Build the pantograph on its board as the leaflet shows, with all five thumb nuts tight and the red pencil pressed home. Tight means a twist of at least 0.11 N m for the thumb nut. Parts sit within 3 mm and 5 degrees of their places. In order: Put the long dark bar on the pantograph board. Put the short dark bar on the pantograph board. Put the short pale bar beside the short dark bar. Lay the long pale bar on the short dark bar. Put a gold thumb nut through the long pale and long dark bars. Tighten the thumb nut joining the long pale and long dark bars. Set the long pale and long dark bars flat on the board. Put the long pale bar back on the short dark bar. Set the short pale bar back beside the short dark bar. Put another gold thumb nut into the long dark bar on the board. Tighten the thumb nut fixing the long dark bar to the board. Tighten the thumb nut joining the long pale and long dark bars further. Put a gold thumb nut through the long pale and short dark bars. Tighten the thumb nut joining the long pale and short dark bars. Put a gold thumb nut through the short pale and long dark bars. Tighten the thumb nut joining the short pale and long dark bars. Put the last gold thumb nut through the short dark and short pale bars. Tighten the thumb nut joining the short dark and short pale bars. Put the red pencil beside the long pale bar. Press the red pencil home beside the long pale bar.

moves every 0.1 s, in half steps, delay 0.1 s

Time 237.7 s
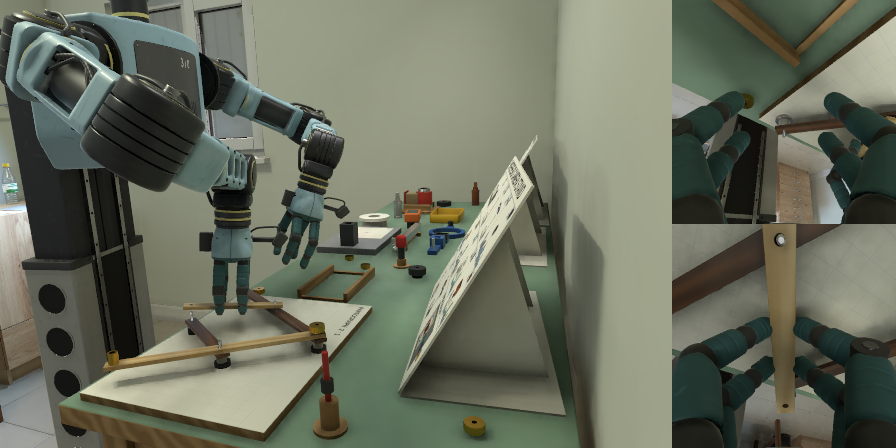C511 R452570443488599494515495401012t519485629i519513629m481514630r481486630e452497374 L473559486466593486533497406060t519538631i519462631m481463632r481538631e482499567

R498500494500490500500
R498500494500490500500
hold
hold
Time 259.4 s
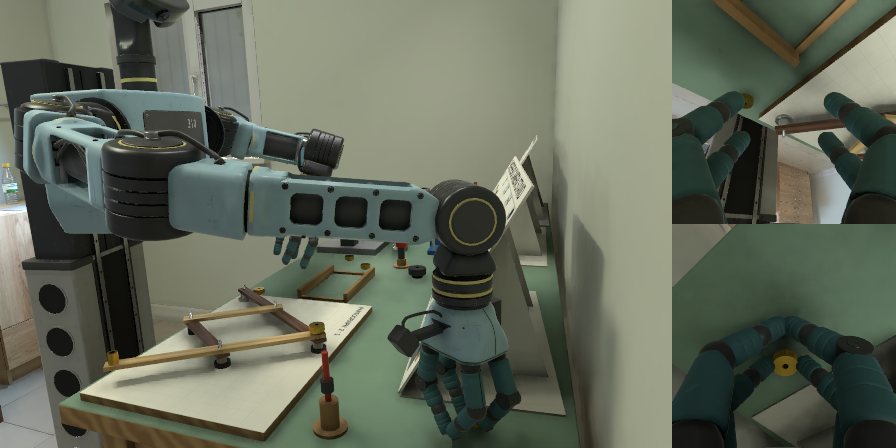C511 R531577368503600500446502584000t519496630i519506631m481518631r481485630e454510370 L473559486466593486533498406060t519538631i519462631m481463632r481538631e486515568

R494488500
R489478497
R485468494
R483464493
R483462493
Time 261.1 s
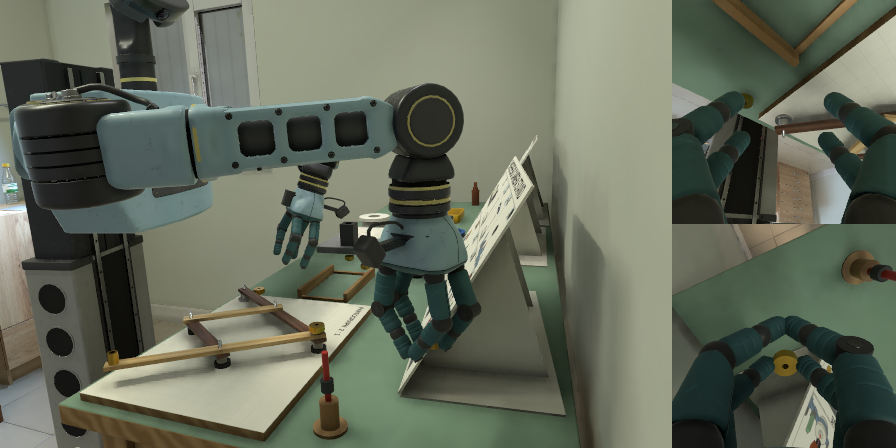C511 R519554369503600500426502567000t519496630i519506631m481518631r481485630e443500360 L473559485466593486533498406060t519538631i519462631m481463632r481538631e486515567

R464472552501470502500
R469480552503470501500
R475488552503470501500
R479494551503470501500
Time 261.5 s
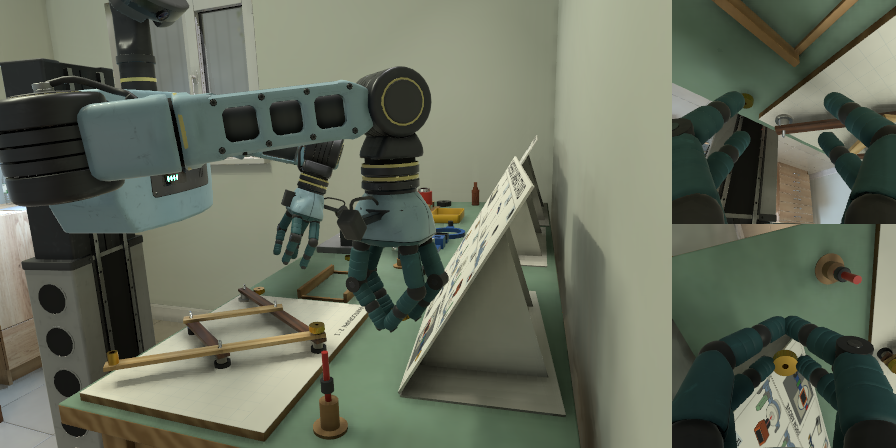C511 R513549377503600501415502553000t519496630i519506631m481518631r481485630e439499357 L473559485466593486533498406060t519538631i519462631m481463632r481538631e486515567

R481498550500470500500
R481498550500470500500
R479498551500470500500
R479498551501472502500
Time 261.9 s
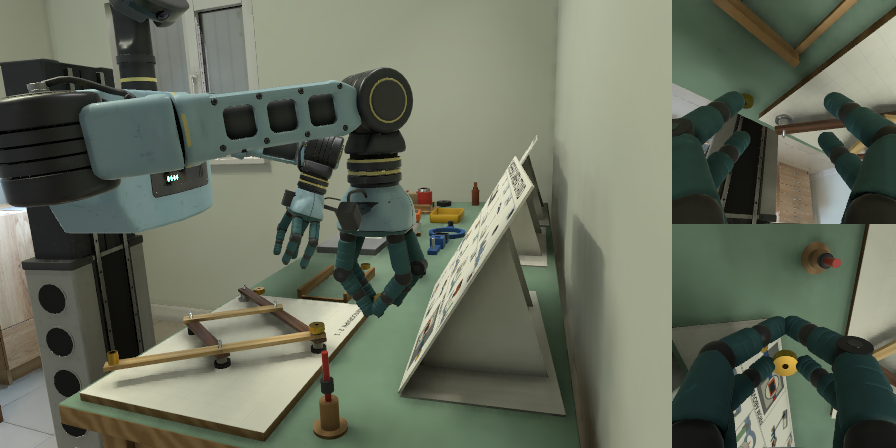C511 R510549386502600501407502538000t519496630i519506631m481518631r481485630e439499357 L473559485466593486533498406060t519538631i519462631m481463632r481538631e486515567

R480498549501472502500
R486498534
R492498520502490499500
hold
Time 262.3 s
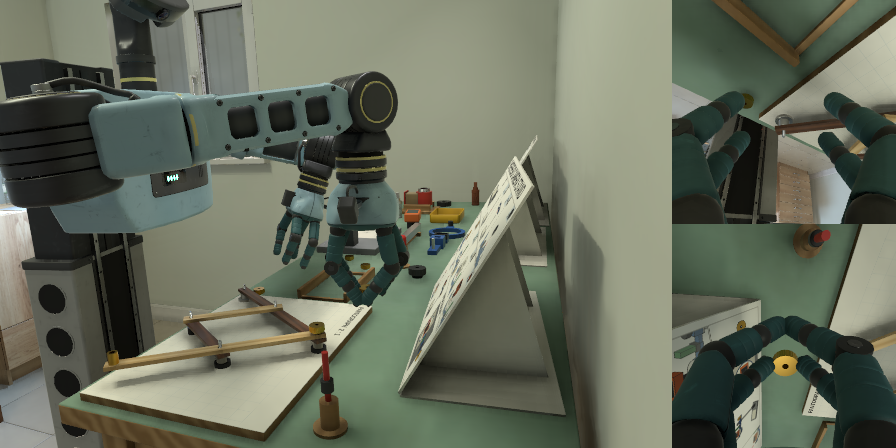C511 R506548393501600502403501523000t519496630i519506631m481518631r481485630e439499357 L473559486466593486533498406060t519538631i519462631m481463632r481538631e486515567

hold
R498500501500500500500
hold
B496501500
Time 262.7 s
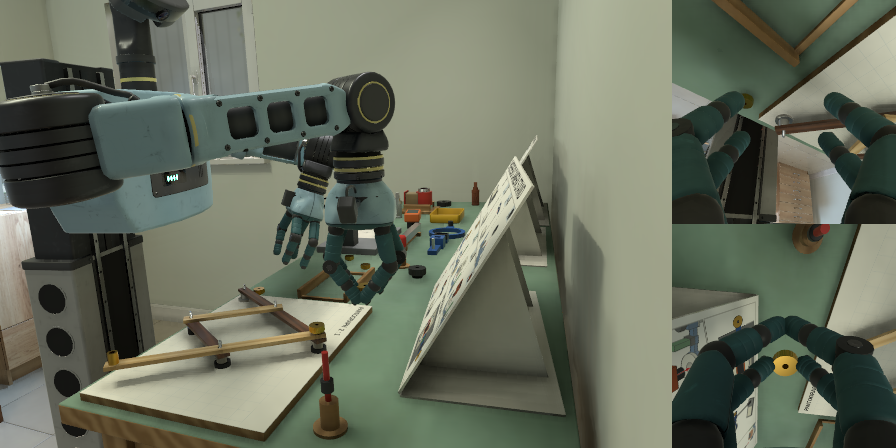C511 R506548394502600502402501521000t519496630i519506631m481518631r481485630e439499357 L473559485466593486533498406060t519538631i519462631m481463632r481538631e486515567

R498498501 B486503500
R496496501 B471506500
B456509500
B446511500
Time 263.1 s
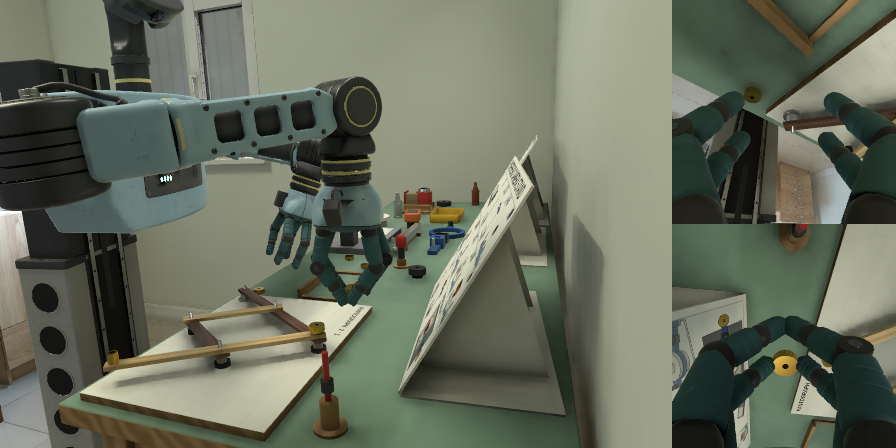C511 R500549397501600502402501521000t519496630i519506631m481518631r481485630e434499359 L467559488466593486533498406060t519538631i519462631m481463632r481538631e481515570

B441512500
B443512500
B449511500
B460509500
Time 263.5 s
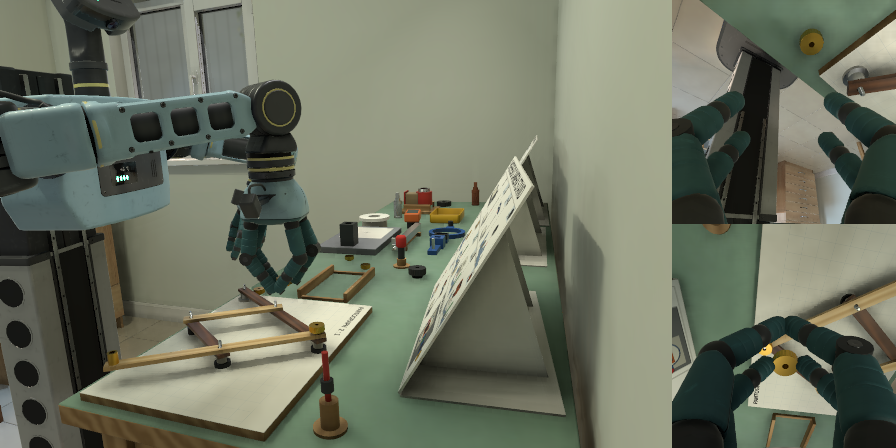C511 R476548407502600502402501521000t519496630i519506631m481518631r481485630e413499369 L444559499467593485533497406060t519538631i519462631m481463632r481538631e459515579

B475505500
hold
hold
hold
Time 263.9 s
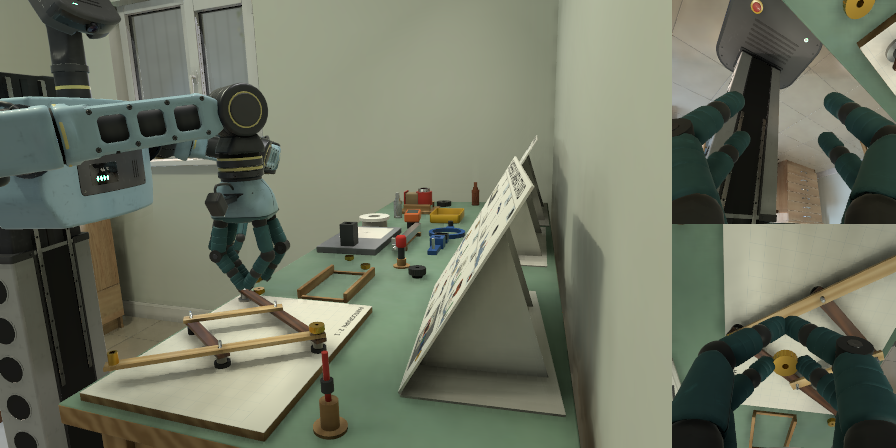C511 R468548411502600502402502521000t519496630i519506631m481518631r481485630e402499374 L435559503467593485533497406060t519538631i519462631m481463632r481538631e449515584

hold
hold
hold
hold
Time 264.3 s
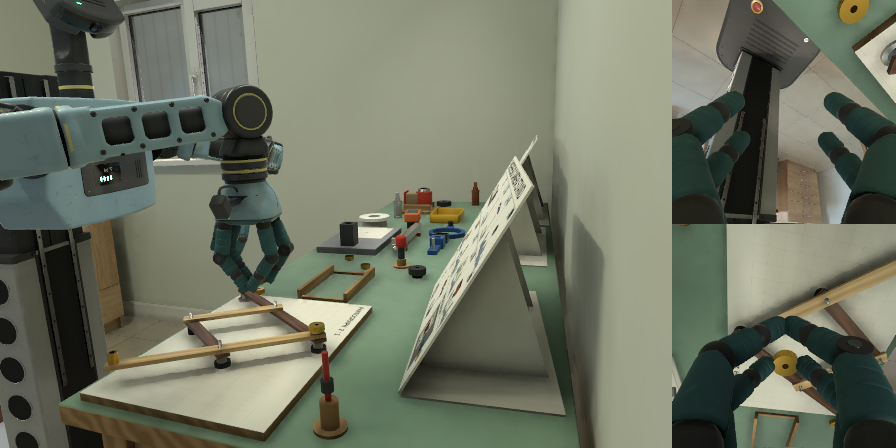C511 R469548410502600502402501521000t519496630i519506631m481518631r481485630e402499374 L436559502466593486533497406060t519538631i519462631m481463632r481538631e449515584

hold
R497500505500484500500 L509494503501484497500t500499500i500501500r500499500
R495498512500468500500 L518488509503470495500i500502500m500501500r500498500
R493496517500456500500 L526484515502456493500t500495499i500507499m500507499r500493499
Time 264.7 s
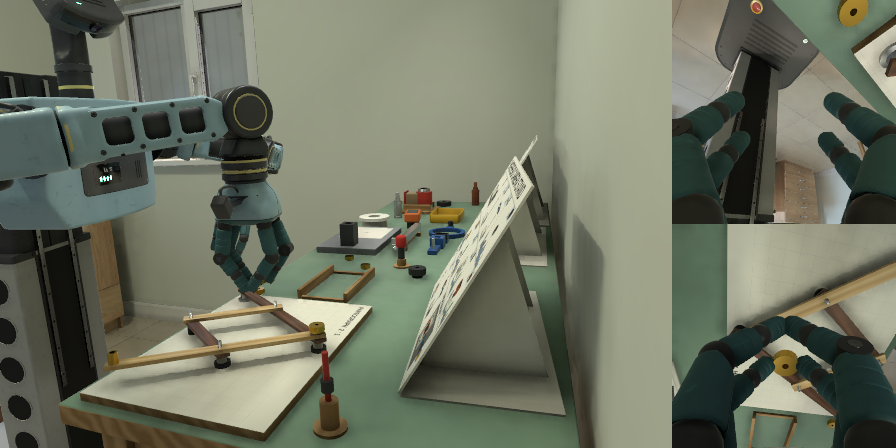C511 R469548411501600502402501517000t519496630i519506631m481518631r481485630e402499374 L437559502467593485537498407059t519538631i519462631m481463632r481538631e449515584

R494498519500454500500 L531484517504454492500t500499500i500501500m500500499r500499500
R492500520500452500500 L535484518504452492500m500500499
R492500520500452500500 L539484517504452494500t500500501i500499500m500499500r500501500
R492498520500452500500 L542486518504452494500
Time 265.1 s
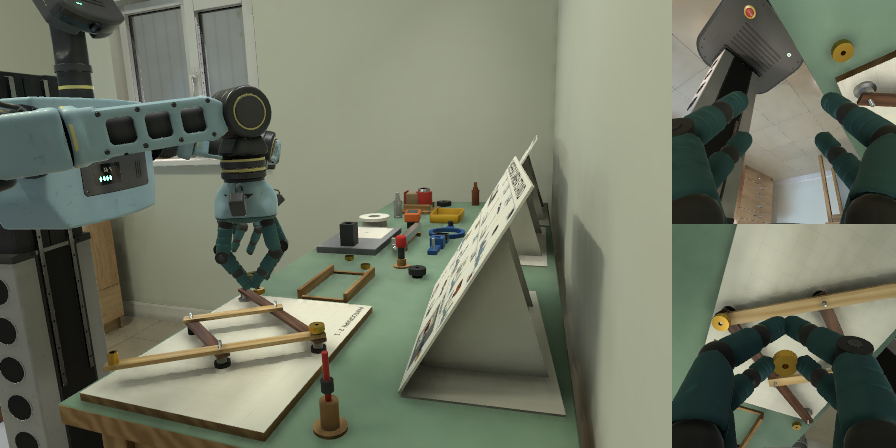C511 R468548413501600502401501490000t519496630i519506631m481518631r481485630e403499374 L443556504476595479561497421055t519536631i519465631m481465631r481535631e446513589

R492498521500454500500 L544486519504452494500t500499500i500501500m500501500r500499500
R491498524500452500500 L547486521506454494500
R491500524500452500500 L547486523507454496500t500499500i500501500m500501500
R490500526500452500500 L549488522507454496500t500496499i500507499m500507499r500494499
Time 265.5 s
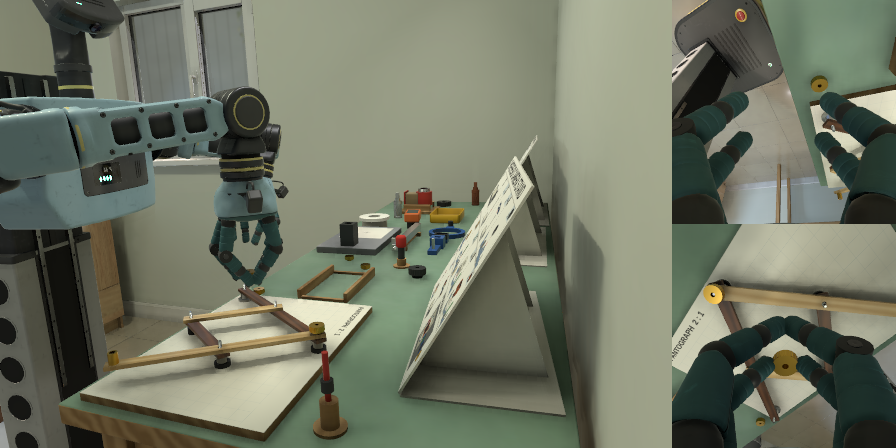C511 R466548417500600502407501463000t519496630i519506631m481518631r481485630e404500375 L450554507485596476580497440053t519535631i519465631m481465631r481535631e443510593

R490500526502454499500 L551490521507452496500t500499500i500501500m500501500r500499500
R490500528502452499500 L555490522507452496500t500495499i500508499m500508499r500492499
R490498528500452500500 L556490524508452498500t500500501i500499501m500499501r500501501
R492500528500452500500 L558490523508454498500i500498500
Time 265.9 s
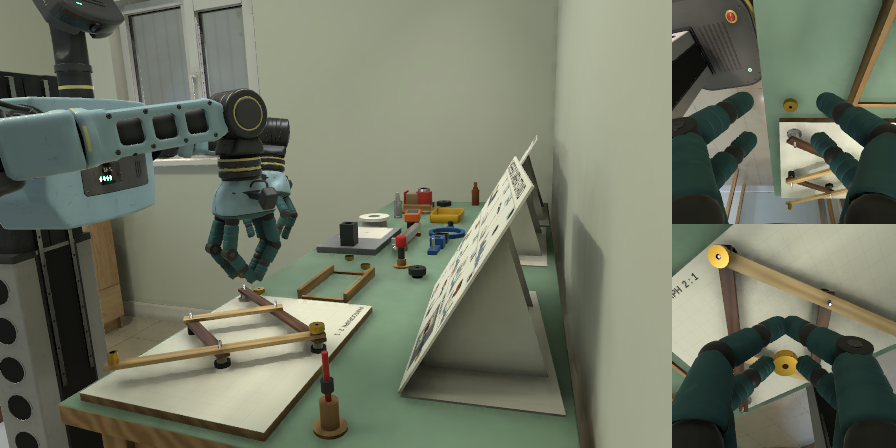C511 R465549421499600503421501438000t519496630i519506631m481518631r481485630e405500375 L460552510494597477593498465045t519531631i519470631m481470630r481530630e442509595

R490502528500454500500 L559492525508454498500t500501501i500498501m500498501r500502501
R491502530500452500500 L561494525508452498500i500499500
R490502533500452500500 L558496523508452498500t500498499i500502500m500502500r500498500
R490502533500452500500 L560498523508452499500i500501500m500501500r500499500
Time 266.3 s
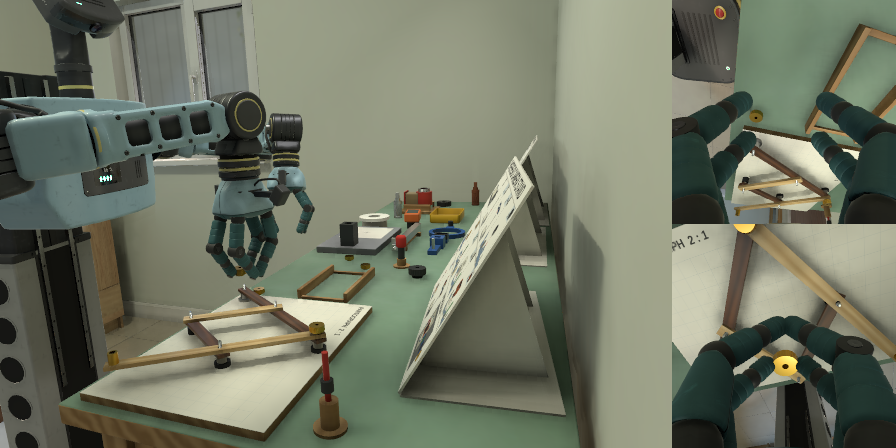C511 R464549425499600502438501421000t519496630i519506631m481518631r481485630e406500376 L469551514499598480599498488048t519532632i519468631m481468631r481532631e442507596

R488502533502454499500 L558500523508454499500i500502500m500502500r500498500
R487502532502452499500e511496507 L558502523508454499500i500501500m500501500r500499500
R489502531502452499500 L555502522508452499500t500499500i500502499m500502499r500498499e513492487
R489504531500452500500 L554502523508452499500i500501500m500501500r500499500
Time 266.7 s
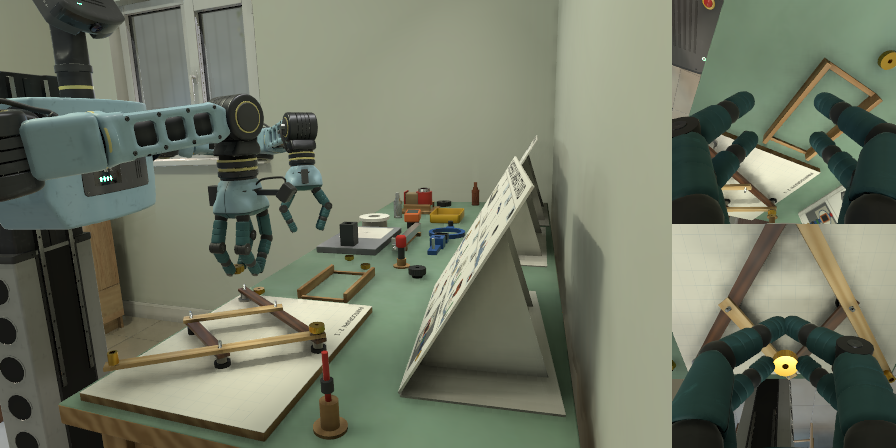C511 R462549431498600502466501406000t519496630i519506631m481518631r481485630e408501378 L481551518504599486598499519044t519530631i519470631m481470631r481530631e443507594

R489504531500454500500 L554500524509452501500i500501500m500501500r500499500
R490504533500454500500 L554504523509454501500t500496499i500506499m500506499r500493499
R488504533500452500500 L553506521507454502500t500499500i500501500m500501500r500499500
R488502533500452500500 L550506517507452502500t500496500i500506499m500506499r500494499
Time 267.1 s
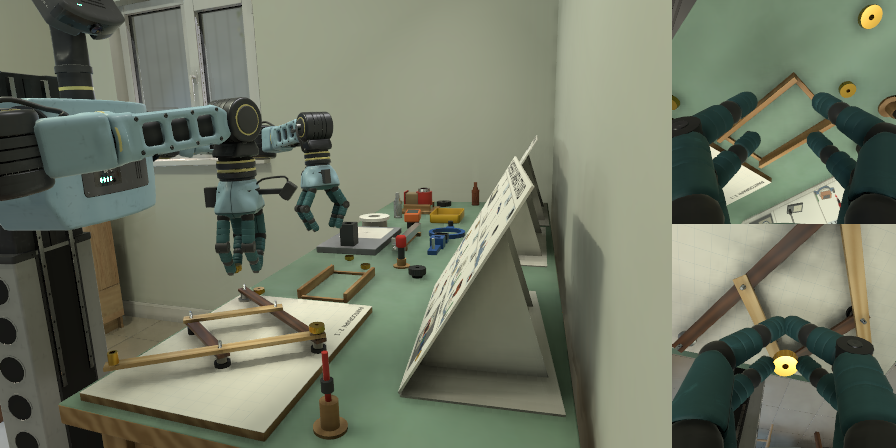C511 R461550435498600501490501401000t519496630i519506631m481518631r481485630e410500379 L489552522506599492591498542041t519529631i519472631m481472631r481528631e445506592

R486502534500452500500 L546506519507452502500t500501500i500500501m500500501r500501500
R488502533500454500500 L544506517508452504500t500500501i500499500m500499500
R488504533500452500500 L541508516506452504500i500498501
R490504535500452500500 L538508515506452504500m500499500
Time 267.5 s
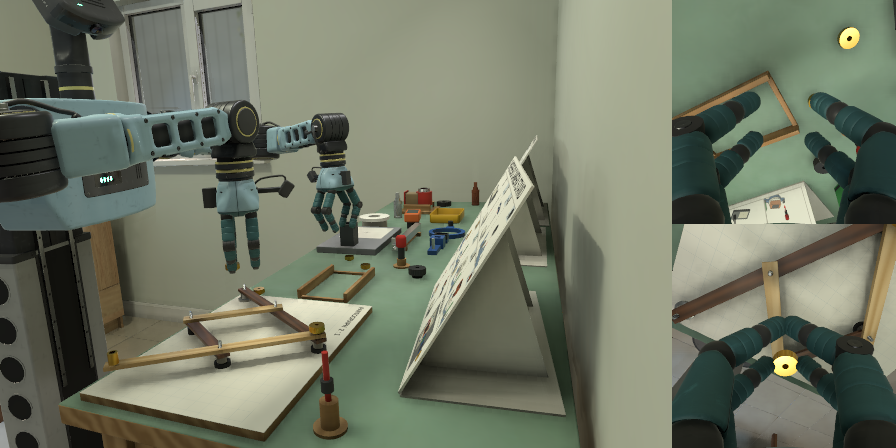C511 R459551441498600500521501402000t519496630i519506631m481518631r481485630e413501381 L499553526504600498573498568038t519528631i519474631m481474631r481526631e448506588

R490506535500452500500 L537510515506452504500t500499500i500501500m500501500r500500501
R488504535503452501500 L534510514506454504500i500501500
R488506533503452501500 L529510512504456505500r500499500
R486504534502452499500 L518506509503470503500t500499500
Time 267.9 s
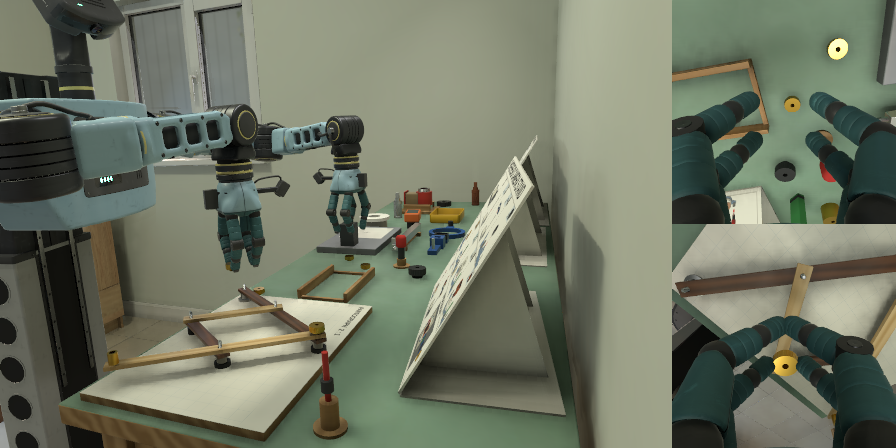C511 R458552447497600500548501412000t519496630i519506631m481518631r481485630e416501384 L506555528501600501552498586037t519527631i519474631m481474631r481527631e451507584

R488506533500454500500 L508502504502484499500
R488506533500454500500
R490508533500454500500
R489508531500452500500 L497498499500500500500
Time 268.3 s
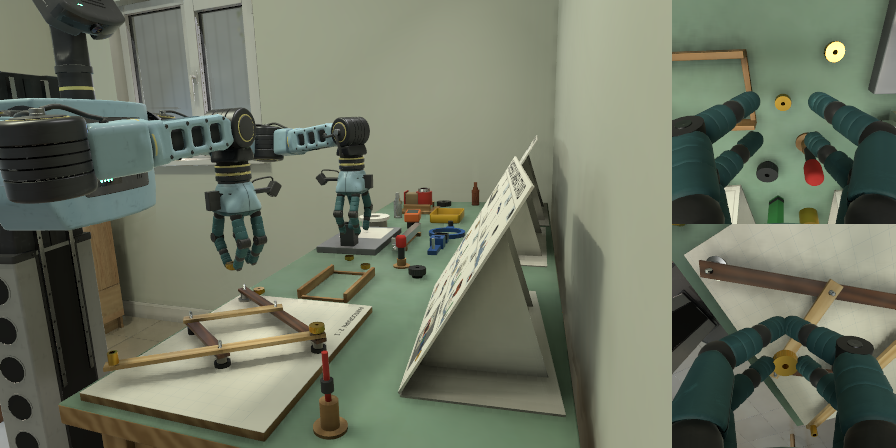C511 R456553453497600499570501428000t519496630i519506631m481518631r481485630e419502387 L508556529500600503543498590036t519526631i519474631m481474631r481526631e452507582

R487508532500452500500
R487508532500452500500
R487508532502452499500
R489510531502452499500
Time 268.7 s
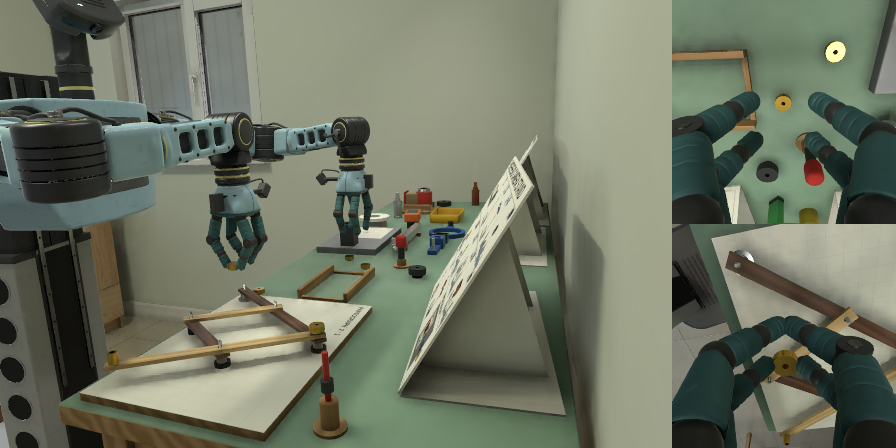C511 R455555458498600498587501451000t519496630i519506631m481518631r481485630e421503390 L508556529500600503543498590036t519526631i519474631m481474631r481526631e452507582

R489510531502452499500
R488510529500452500500
R486510530500452500500
R488510527500454500500
